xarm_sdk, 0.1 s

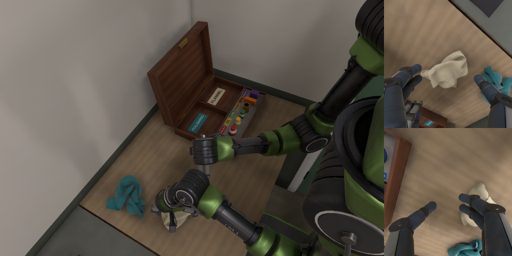R 429 7 94, 0 0 -100, -54 84 0, 42, tips 0 -30 145, 12 29 146, -12 29 147. L 418 212 128, 0 -12 -99, 86 51 -6, 100, tips 0 59 145, 12 -58 147, -12 -58 147. Base. Camera 190 446 983, 33 -52 -79, -87 -50 -3
right.set_servo_cartesian([428.5, 7.2, 94.1, -179.9, 0.0, -147.5])
right.set_gripper_position(282)
right.move_thumb(0.0, -30.4, 145.1)
right.move_index(11.5, 28.6, 146.3)
right.move_middle(-11.5, 28.7, 146.9)
left.set_servo_cartesian([417.6, 212.2, 128.1, -176.8, 5.8, 120.8])
left.set_gripper_position(672)
left.move_thumb(0.0, 59.2, 145.3)
left.move_index(11.5, -57.5, 146.5)
left.move_middle(-11.5, -57.6, 146.6)
base.move(0.0, 0.0, 0.0)

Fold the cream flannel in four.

right.set_servo_cartesian([428.7, 7.4, 94.1, -179.9, 0.0, -147.5])
right.set_gripper_position(280)
right.move_thumb(0.0, -30.4, 145.0)
right.move_index(11.5, 28.6, 146.4)
right.move_middle(-11.5, 28.3, 146.4)
left.set_servo_cartesian([415.4, 212.4, 133.3, -178.1, 3.2, 120.6])
left.move_thumb(0.0, 58.9, 145.1)
left.move_index(11.5, -58.0, 146.2)
left.move_middle(-11.5, -57.2, 146.8)
base.move(0.0, -0.1, 0.0)
